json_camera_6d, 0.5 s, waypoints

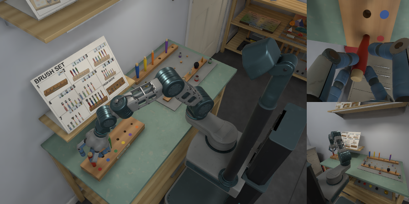R -283 241 1169, -37 70 61, 18 70 -69, 19, tips 0 -11 157, 37 0 157, 0 27 158, -38 0 157. Base. Camera 1184, 0 -65 -76
{"arm": {"position": [-0.283, 0.241, 1.169], "rotation": [0.912, 0.139, 0.387, 0.184, 0.702, -0.688], "gripper": 0.019, "thumb": [0.000, -0.011, 0.157], "index": [0.037, 0.000, 0.157], "middle": [0.000, 0.027, 0.158], "ring": [-0.038, 0.000, 0.157]}, "base": [0.000, 0.000, 0.000]}

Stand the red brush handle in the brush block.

{"arm": {"position": [-0.283, 0.247, 1.175], "rotation": [0.911, 0.139, 0.387, 0.185, 0.702, -0.688], "gripper": 0.004, "thumb": [0.000, -0.004, 0.154], "index": [0.037, 0.000, 0.157], "middle": [0.000, 0.016, 0.154], "ring": [-0.037, 0.000, 0.157]}, "base": [0.000, 0.000, 0.000]}
